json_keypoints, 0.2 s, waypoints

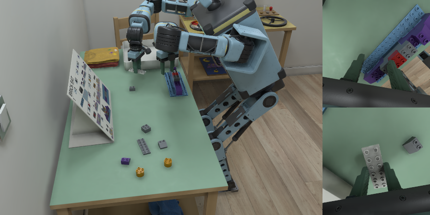R 516 -94 73, 1 0 -100, 50 86 1, 31. L 359 -3 101, 1 0 -100, -88 -47 -1, 49. Base. Camera 559 1457 893, -9 -81 -57, -99 12 -1
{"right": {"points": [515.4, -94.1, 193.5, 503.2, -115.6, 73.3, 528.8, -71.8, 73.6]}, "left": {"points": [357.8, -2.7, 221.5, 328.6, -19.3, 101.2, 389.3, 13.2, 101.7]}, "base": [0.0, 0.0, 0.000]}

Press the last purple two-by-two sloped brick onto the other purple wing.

{"right": {"points": [487.9, -96.3, 216.0, 479.1, -102.2, 96.0, 496.0, -90.6, 96.0]}, "left": {"points": [383.0, 50.2, 217.8, 357.6, 28.4, 97.6, 409.3, 73.8, 98.1]}}
